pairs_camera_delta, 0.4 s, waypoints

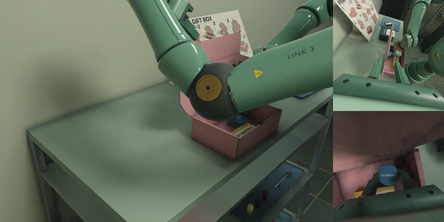R 226 19 942, -22 75 63, 72 -31 62, 54. L 51 -189 721, 56 35 75, 69 30 -65, 33. Base. Camera 1290, 1 -89 -45

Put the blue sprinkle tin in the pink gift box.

R: position x=+0 y=+2 z=+1 rotation rx=+0.1 ry=-0.1 rz=+0.0 grip=-5 | L: position x=+1 y=+0 z=+0 | base forward=+0 left=-1 turn_left=+0.0
